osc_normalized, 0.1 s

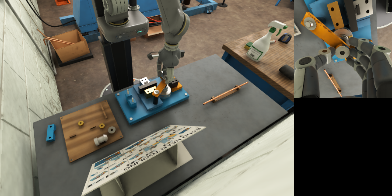R 531 69 170, 0 0 -100, -94 34 0, 33, tips 0 -31 177, 30 21 178, 0 25 179, -30 21 178. Base. Camera 967 -287 729, -51 29 -81, 47 88 2

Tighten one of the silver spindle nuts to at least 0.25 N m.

[-0.003, -0.001, 0.000, -0.001, 0.001, -0.065, 0.78, 0.000, 0.062, -0.025, 0.000, -0.032, -0.010, 0.000, -0.035, -0.011, 0.000, -0.031, -0.010, 0.000, 0.000, 0.000]
